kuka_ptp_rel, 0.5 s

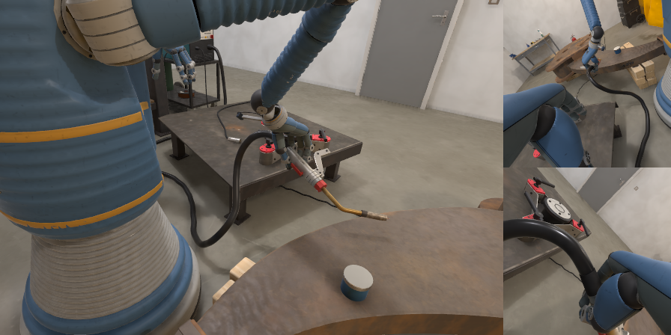R joints 109 32 29 117 31 58 -65, 625 -318 204, 2 -23 -97, 100 -5 3, 0, tips 27 65 196, 37 85 198, 8 81 194, -22 95 192. L joints 144 30 -5 102 26 -43 -116, 590 372 426, -1 -1 -100, -29 96 0, 154, tips 26 17 196, 37 -167 198, 7 -168 200, -22 -169 194. Torso joints 19. Camera -245 -802 744, 68 53 -50, 63 -77 4

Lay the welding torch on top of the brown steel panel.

R: PTP_REL {A1 1.94, A2 4.91, A3 -3.45, A4 -0.07, A5 -2.86, A6 -3.16, A7 -1.43}
L: PTP_REL {A1 -0.07, A2 0.03, A3 0.02, A4 0.00, A5 0.01, A6 0.05, A7 -0.04}
